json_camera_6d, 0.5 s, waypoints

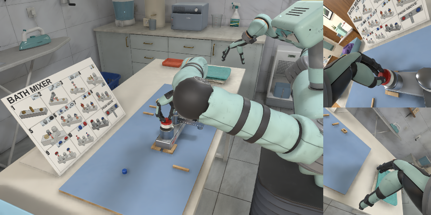R 353 -232 1186, 3 87 50, -82 -26 51, 81, tips 13 -10 103, 20 89 104, 6 90 105. L 16 37 861, 3 87 50, 96 -17 23, 9, tips 13 -27 104, 21 -48 105, 6 -49 105. Base. Camera 587, -3 -87 -50
{"right": {"position": [0.353, -0.232, 1.186], "rotation": [-0.573, 0.420, -0.704, -0.819, -0.265, 0.509], "gripper": 0.081, "thumb": [0.013, -0.010, 0.103], "index": [0.020, 0.089, 0.104], "middle": [0.006, 0.090, 0.105]}, "left": {"position": [0.016, 0.037, 0.861], "rotation": [-0.284, -0.470, 0.836, 0.958, -0.165, 0.233], "gripper": 0.009, "thumb": [0.013, -0.027, 0.104], "index": [0.021, -0.048, 0.105], "middle": [0.006, -0.049, 0.105]}, "base": [0.000, 0.000, 0.000]}

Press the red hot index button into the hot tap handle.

{"right": {"position": [0.353, -0.232, 1.186], "rotation": [-0.573, 0.419, -0.704, -0.819, -0.265, 0.509], "gripper": 0.081, "thumb": [0.013, -0.010, 0.104], "index": [0.020, 0.089, 0.105], "middle": [0.006, 0.090, 0.106]}, "left": {"position": [0.016, 0.039, 0.862], "rotation": [-0.285, -0.470, 0.835, 0.958, -0.167, 0.232], "gripper": 0.012, "thumb": [0.013, -0.025, 0.105], "index": [0.021, -0.050, 0.106], "middle": [0.006, -0.050, 0.105]}, "base": [0.000, 0.000, 0.001]}
